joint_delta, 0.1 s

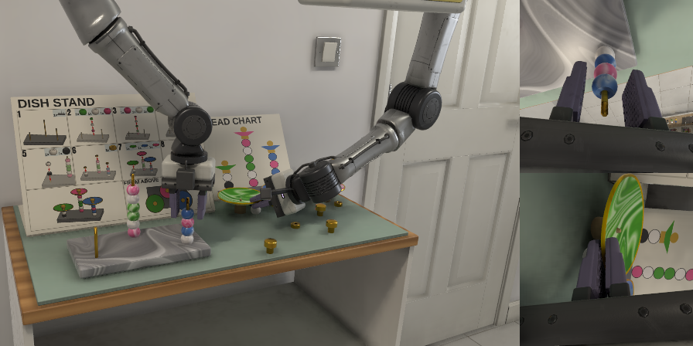R joints 5 -2 -102 68 -63 -63 12, 153 171 870, 76 45 -46, 40 23 89, 4. L joints 16 76 -110 119 -5 -43 69, 32 393 921, 0 0 -100, -50 -87 0, 40. Torso joints 775. Base. Camera -898 745 1304, 84 -46 -29, -46 -88 5

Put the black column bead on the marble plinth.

R500503501511503497492496 L502505500506502499497500 B500500500
